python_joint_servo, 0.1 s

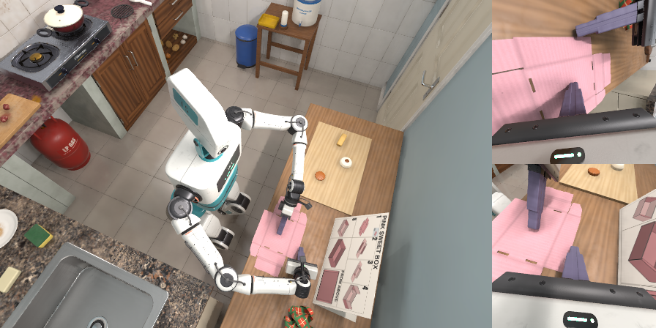R joints 68 29 -77 53 -61 74 -90, 556 -100 17, -12 70 -71, 98 20 2, 0. L joints 77 30 -101 99 -87 36 64, 431 -58 16, 2 -65 -76, 2 -76 65, 0. Torso joints 316. Base. Camera 424 -457 1356, -20 44 -87, 91 42 0
right.servo_j([1.178, 0.511, -1.339, 0.920, -1.059, 1.291, -1.573])
right.gripper.move(0.000)
left.servo_j([1.351, 0.521, -1.770, 1.731, -1.514, 0.632, 1.108])
left.gripper.move(0.000)
torso.move(0.316)
base.move(0.000, 0.000, 0.000)

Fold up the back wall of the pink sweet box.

right.servo_j([1.181, 0.507, -1.344, 0.917, -1.058, 1.311, -1.567])
left.servo_j([1.343, 0.506, -1.796, 1.706, -1.535, 0.647, 1.120])
torso.move(0.314)
